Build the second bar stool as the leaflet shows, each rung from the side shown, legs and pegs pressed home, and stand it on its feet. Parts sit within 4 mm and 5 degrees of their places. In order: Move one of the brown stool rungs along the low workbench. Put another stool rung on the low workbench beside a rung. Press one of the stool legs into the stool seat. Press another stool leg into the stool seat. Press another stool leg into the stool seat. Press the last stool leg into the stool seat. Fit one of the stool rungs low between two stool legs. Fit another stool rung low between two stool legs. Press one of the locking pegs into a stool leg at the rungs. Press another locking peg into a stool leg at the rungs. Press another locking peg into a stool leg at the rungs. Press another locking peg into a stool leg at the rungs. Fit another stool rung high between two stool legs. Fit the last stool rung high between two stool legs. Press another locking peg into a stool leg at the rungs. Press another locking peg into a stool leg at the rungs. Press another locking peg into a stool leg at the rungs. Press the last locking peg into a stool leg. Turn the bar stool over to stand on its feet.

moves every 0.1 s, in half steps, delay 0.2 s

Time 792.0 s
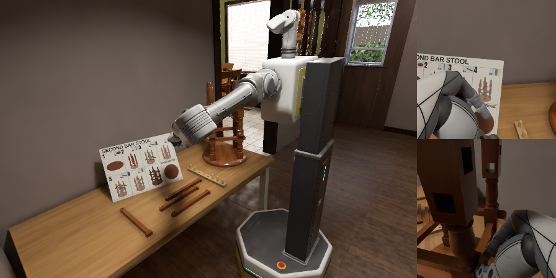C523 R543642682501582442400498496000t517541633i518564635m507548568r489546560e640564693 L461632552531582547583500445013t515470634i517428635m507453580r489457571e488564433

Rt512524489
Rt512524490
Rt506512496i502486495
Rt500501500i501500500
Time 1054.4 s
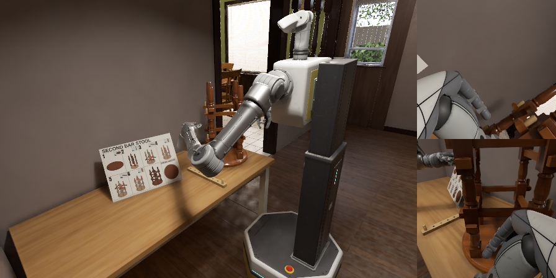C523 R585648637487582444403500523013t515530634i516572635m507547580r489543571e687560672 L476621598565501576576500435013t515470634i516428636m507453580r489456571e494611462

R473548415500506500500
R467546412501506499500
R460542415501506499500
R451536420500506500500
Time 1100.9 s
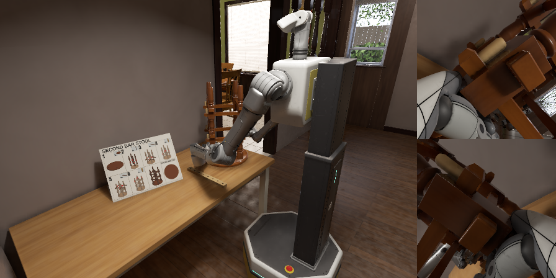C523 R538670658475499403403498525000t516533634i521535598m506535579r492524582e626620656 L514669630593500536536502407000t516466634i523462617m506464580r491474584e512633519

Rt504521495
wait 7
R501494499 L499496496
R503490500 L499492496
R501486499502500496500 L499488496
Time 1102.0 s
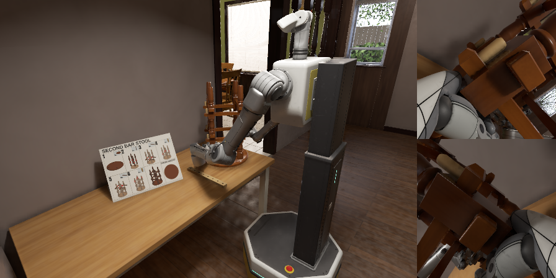C523 R538670658475499403403497526000t516536633i521537597m506536579r491525582e626621656 L514669630593500536536502407000t516466634i523462617m506464580r491474584e512633519

R501484499 L499484496
R501480499 L499480496
R503478500 L500478497
R503476500 L499476499
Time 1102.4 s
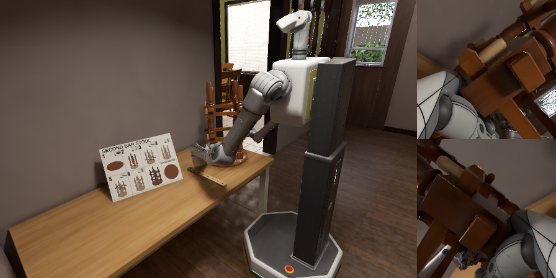C523 R538669658474497403403498526000t516537633i521537597m506536579r491525583e628620656 L514668630593498536536502407000t516466634i522462617m506464580r491474584e512634518

R501470501 L499468499
R499470501 L497468497
R499472501 L497472497
R499476501i499495491 L497478497
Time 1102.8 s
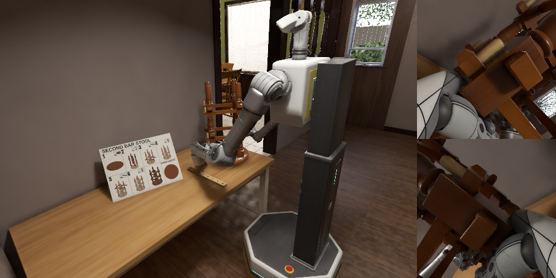C523 R539666658475495403403499526000t517538633i521538598m506536579r491524582e631619658 L514665630593497536536500407000t516466634i522462617m505465581r491475583e512634516

R499476501 L497478497
R499480501 L497480497
Ri499496492 Lr500502498
Li501505497
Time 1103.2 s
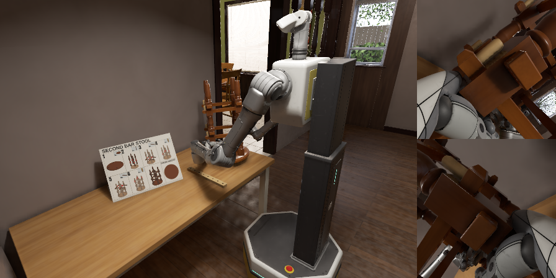C523 R539664658475495403403499526000t517538633i521538597m506536580r491524582e633618659 L514663630593496536536500407000t516466634i522461617m505465581r491475583e511634514

L499486499
hold
R500486500
hold
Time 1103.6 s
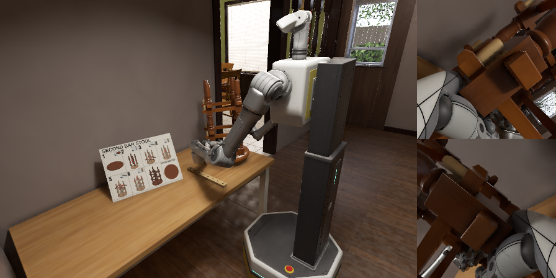C523 R539663658474495403403499526000t517539633i521539596m506536580r491524582e633618659 L514663630593496536536500407000t516466634i522461617m505465581r491475583e511634514

R500488500
hold
hold
R500480500511500498500 L497480497499500511500
R499472499513500499500 L497472497
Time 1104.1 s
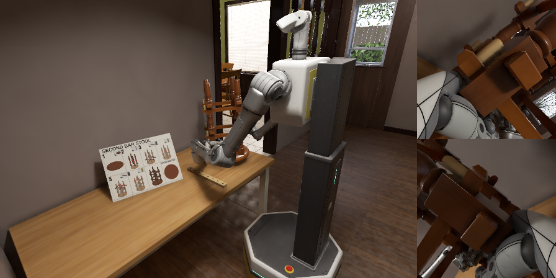C523 R539663658474495403403499526000t517539633i521539596m506536580r491524582e633618659 L514662630593496536536500407000t516466634i523461617m505465581r491475583e511634514

R500462497515500502500 L499462499500500516500
R501456499517500504500 L499456499502500517500e475488487
R499450499518500505500 L499452499506500519500e475486487
R496446498519500507500 L497450497506500519500e477488489
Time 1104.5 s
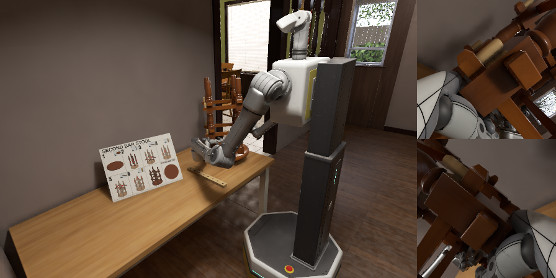C523 R539658658474497403403495526000t517539633i521539596m506536580r491524582e637615661 L514657630593499537537503407000t516466634i523461617m505465581r491475583e510634512

R496444498521500508500 L497448497507500520500e478488487
R496446498522500510500 L497446497509500522500e476488491
R497452497522500510500 L497450500510500523500e476488494
R496454498521500511500 L496454501510500523500e477488499
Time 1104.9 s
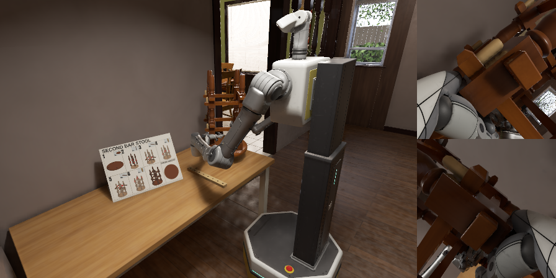C523 R538648658474503403405484525000t517539633i521539595m506536580r491524582e641612664 L513648630593504537536515408000t516466634i523461617m505465580r491475583e508633509

R495456497521500511500 L494456500509500522500e479486500
R492456497522500510500 L493460498507500523500e480486502
R490458498522500510500 L492462499507500523500e480486504
R490458501522500510500 L491464502510500523500e478486506
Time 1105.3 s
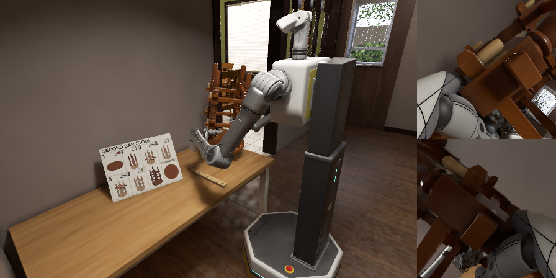C523 R536642658473508404407474524000t517539633i521539595m506536580r491524582e643610666 L512641631592509538535525410000t516466634i523462617m505465580r491475583e507632509

R486462502522500510500 L489464502510500523500e478486509
R483464502522500510500 L486466502507500523500e478484509
R483466505522502510500 L481466503507500523500e475482511
R483466505522502510500 L480468504509498522500e474480515
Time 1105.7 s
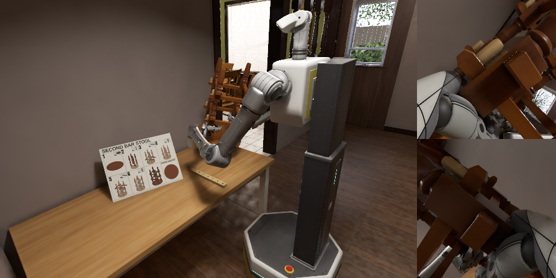C523 R533636660471515405410461521000t517539633i521539595m506536580r491524582e641609667 L508635632591516539531538413000t516466634i523462617m505465580r491475583e505631510

R483468505522500510500 L479470503509498522500
R481468506524500509500 L477470501507500523500
R480470504525502507500 L476470503506498524500
R477470504525504507500 L476470503506498524500
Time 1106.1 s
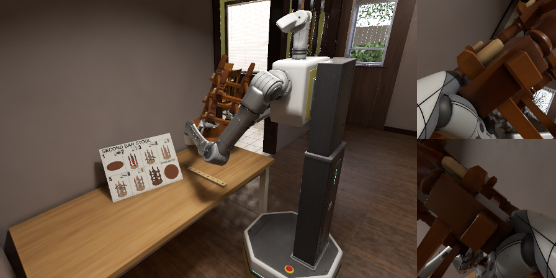C523 R529632661470520407414452517000t517539633i521539595m506536580r491524582e637608668 L505631633589520541527548417000t516466634i523462617m505465581r491475583e503629513

R479472503524502509500 L476470503507498523500
R477472501521502508500 L474470501506498524500
R476470500522502507500 L476472500504498526500
R476470500524502506500 L479472497504498526500
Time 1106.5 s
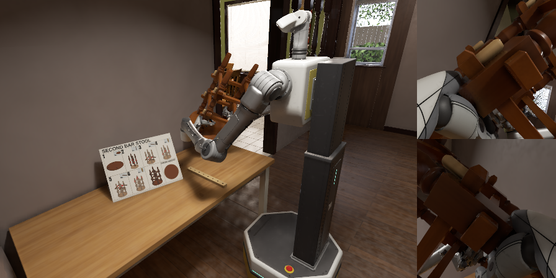C523 R523627663467527410420441512000t517539633i521539595m506536580r491524582e633607669 L499627635586527544521558422000t516466634i523462617m505465581r491475583e500626517

R480472499524502506500 L482474497504498523500
R483474496521504506500 L485476498503498521500
R486478496518504503500 L489478496503498519500
R489482496517502501500 L490480495500498516500
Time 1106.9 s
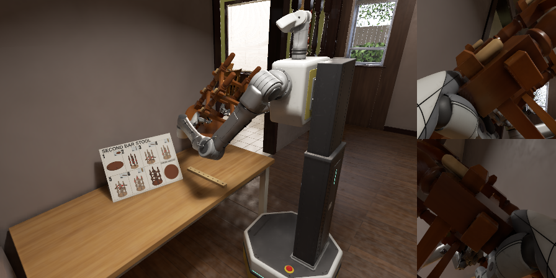C523 R519624663464532412426434507000t517539633i521539595m506536580r491525582e629606669 L494624635583532546515566426000t516466634i523462617m505465581r491475584e498624518

R493484495516502500500i499496493 L493484495498498515500
R496486496 L496488496496498514500
R499488496 L499490496
Ri499496493
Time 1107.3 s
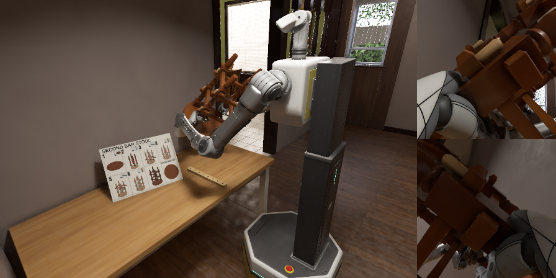C523 R517623663463533413428431504000t517539632i521539594m506536580r491525582e627605669 L493622635581534547513569429000t516466634i523462617m505465581r491475583e497624519

hold
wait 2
R499488496512502495500 L500490494495498510500
R496486496513502497500 L498488494496498511500
R493484495516504500500 L495484494499498514500
